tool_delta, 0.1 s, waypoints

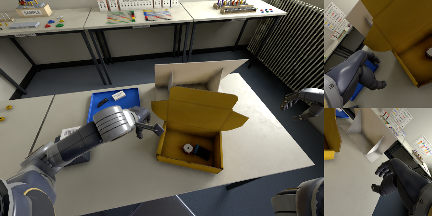R 476 409 301, -4 100 8, -42 -9 90, 32, tips 15 23 124, 21 70 125, 4 70 125, -12 71 122, -27 73 109. L -73 476 276, 1 100 1, -22 1 -98, 60, tips 15 -9 125, 24 -84 126, 7 -84 126, -10 -40 66, -22 -39 60. Base. Head 0 52. Camera 1460, 0 79 62, 100 0 0

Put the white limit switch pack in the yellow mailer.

R501500500500500500499t500500500m500499499r500499500l500499500 L472492501500499493501t500500500i501499500m500500500r500500500l500500500 B500500500 E501499
